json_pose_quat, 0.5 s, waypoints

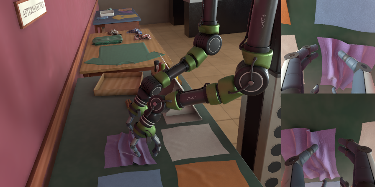R 441 -106 42, -2 0 -100, -100 0 2, 52, tips 0 -35 145, 12 34 147, -12 34 146. L 435 68 41, -2 -1 -100, 100 0 -2, 52, tips 0 35 145, 12 -34 146, -12 -33 146. Base. Camera 513 968 743, -7 -90 -42, -99 11 -7
{"right": {"position": [0.441, -0.106, 0.042], "rotation": [0.008, 0.707, -0.708, -0.007], "gripper": 0.052, "thumb": [0.000, -0.035, 0.145], "index": [0.012, 0.034, 0.147], "middle": [-0.012, 0.034, 0.146]}, "left": {"position": [0.435, 0.068, 0.041], "rotation": [0.003, -0.706, -0.708, 0.008], "gripper": 0.052, "thumb": [0.000, 0.035, 0.145], "index": [0.012, -0.034, 0.146], "middle": [-0.012, -0.033, 0.146]}, "base": [0.000, 0.000, 0.000]}

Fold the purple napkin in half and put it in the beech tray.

{"right": {"position": [0.440, -0.106, 0.017], "rotation": [0.008, 0.707, -0.707, -0.006]}, "left": {"position": [0.436, 0.067, 0.017], "rotation": [0.007, -0.706, -0.708, 0.006], "thumb": [0.000, 0.035, 0.146], "middle": [-0.012, -0.034, 0.147]}}
